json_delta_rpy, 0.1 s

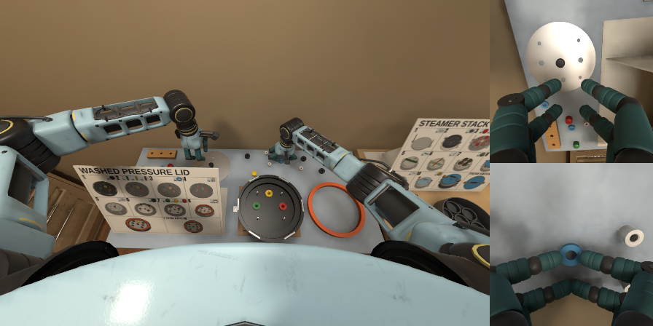R 529 -172 0, 3 0 -100, 2 100 0, 15, tips 19 -16 108, 19 15 108, -19 6 108, -19 -6 108. L 460 173 156, 0 0 -100, -99 10 0, 22, tips 19 19 131, 19 -19 131, -19 -19 131, -19 18 131. Base. Head 0 60. Camera 121 0 679, 49 0 -87, 0 -100 0

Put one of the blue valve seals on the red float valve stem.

{"right": {"position": {"x": 0.1, "y": 0.3, "z": 4.2}, "grip": 0.10}}
